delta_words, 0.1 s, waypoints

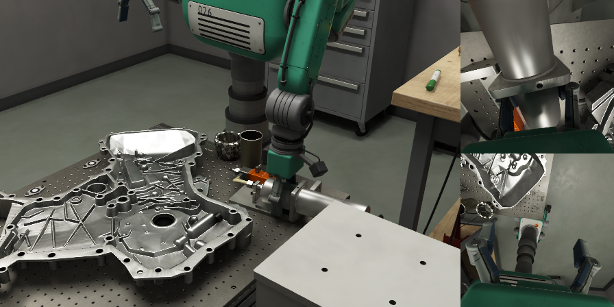R -220 364 1315, 0 100 0, -72 0 70, 116. L 111 648 963, -3 100 -5, -52 -6 -85, 45. Camera 669, 0 48 88, 100 0 0

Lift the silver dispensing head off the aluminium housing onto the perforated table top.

R right 0 L up 4 away 1 tipaway 1 open 39
